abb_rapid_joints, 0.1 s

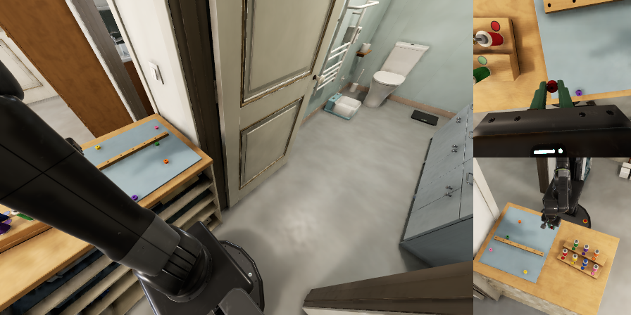R joints -21 20 91 0 69 24, 475 88 139, 0 0 -100, -5 -100 0, 19. Torso joints 396. Base. Head -45 48. Camera -114 -55 576, 47 -47 -74, -71 -71 0
MoveAbsJ [-20.9,20.0,90.8,-0.2,69.4,23.8], vmax, fine, tool0;
g_MoveTo 19.2;
Set_torso [396.1];
Set_base [0.0,0.0,0.0];
Set_head [-45.1,48.1];

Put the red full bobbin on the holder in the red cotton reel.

MoveAbsJ [-24.4,24.9,83.7,0.0,71.2,27.2], vmax, fine, tool0;
g_MoveTo 0.3;
Set_base [-0.1,0.0,0.0];
